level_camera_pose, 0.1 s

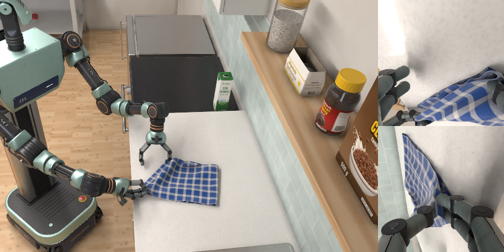R -75 1253 943, 80 50 32, -47 86 -18, 0, tips 0 -7 145, 12 2 146, -12 4 149. L -44 1261 1107, -3 90 -44, 99 8 9, 103, tips 0 70 142, 12 -50 147, -12 -50 147. Camera 2194, 6 68 73, 100 -9 0
R481813486580550532453586482000t500500500i500500500m500500500 L489815527497590456599508509103t500500500i500500500m500500500

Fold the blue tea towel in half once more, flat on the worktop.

R481813485580550532453586482000t500517491i500487493m500483490 L489816527497590456600506506098t500493502
